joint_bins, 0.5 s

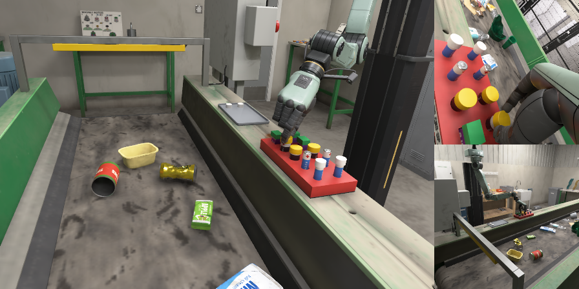R joints -40 15 88 -9 -63 -2, 569 375 275, 16 -11 -98, 77 64 5, 14, tips 19 33 148, 21 79 150, 8 54 76, -14 52 68. Torso joints 827. Base. Camera 997 1055 590, -29 -86 -41, -95 30 5

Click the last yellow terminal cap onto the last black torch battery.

124 128 125 117 131 131 0 128 128 128 128 128 128 128 128 128 128 128 128 128 128 128 128
